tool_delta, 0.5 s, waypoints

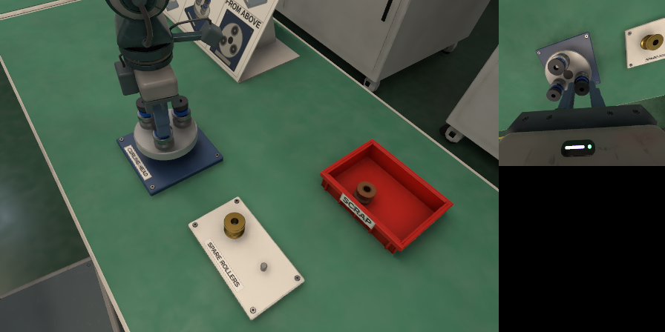R -121 412 403, -2 100 0, 40 1 -92, 26. Base. Camera 528, 4 79 61, 100 -5 0

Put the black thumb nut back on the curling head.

R501501501499500549495 B500500500
